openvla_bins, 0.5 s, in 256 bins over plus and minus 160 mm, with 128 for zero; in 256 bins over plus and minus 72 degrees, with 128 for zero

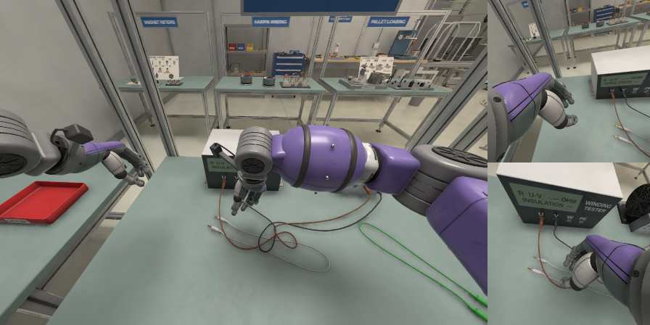R -15 128 459, -36 88 32, 45 -14 88, 23, tips 15 28 125, 24 66 125, 6 65 125, -10 40 66. L -256 35 404, 36 66 67, 29 60 -75, 23, tips 15 -27 124, 24 -65 125, 6 -66 125, -10 -40 66. Base. Camera 522, 0 -78 -63

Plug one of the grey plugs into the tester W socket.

111 119 141 155 136 103 61 128 128 128 128 128 128 128 128 128 128 128 128 128 128 128 128 128 128 63 128 128 128 128 128 128 128 128 128 128 128 128 128 128 128
